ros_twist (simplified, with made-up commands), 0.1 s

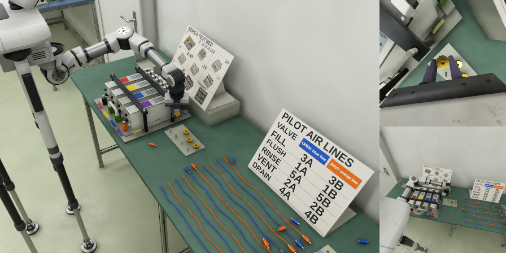R 688 -338 91, 7 11 -99, 86 -51 0, 29. Base. Camera 53 -1466 1082, 41 65 -64, 85 -53 1

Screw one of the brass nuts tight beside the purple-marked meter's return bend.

twist: {linear: {x: -0.007, y: 0.065, z: 0.235}, angular: {x: 0.03, y: 0.07, z: 0.39}}
gripper: {position: 0.000}
cmd_vel: {linear: {x: 0.000, y: 0.000}, angular: {z: 0.00}}
